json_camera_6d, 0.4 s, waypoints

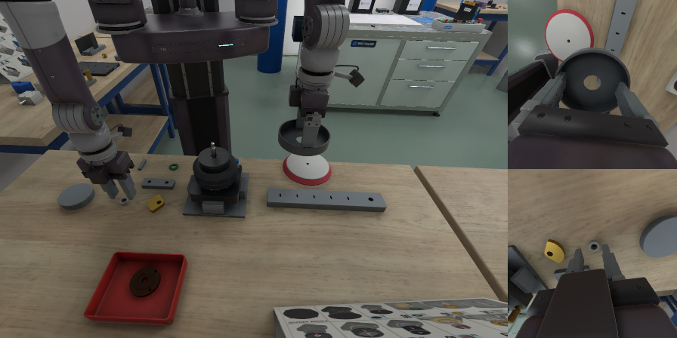R -339 61 602, -1 73 68, -100 -4 3, 37. L 120 -82 558, -2 73 68, -5 68 -73, 92. Base. Camera 499, 2 -73 -68
{"right": {"position": [-0.339, 0.061, 0.602], "rotation": [-0.051, 0.679, -0.732, -0.999, -0.044, 0.028], "gripper": 0.037}, "left": {"position": [0.120, -0.082, 0.558], "rotation": [0.999, 0.045, -0.026, -0.050, 0.680, -0.731], "gripper": 0.092}, "base": [0.000, 0.000, 0.000]}

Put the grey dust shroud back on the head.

{"right": {"position": [-0.339, 0.061, 0.602], "rotation": [-0.051, 0.679, -0.732, -0.999, -0.043, 0.029], "gripper": 0.037}, "left": {"position": [0.061, -0.097, 0.532], "rotation": [0.999, 0.050, -0.022, -0.050, 0.679, -0.732], "gripper": 0.094}, "base": [0.000, 0.000, 0.000]}
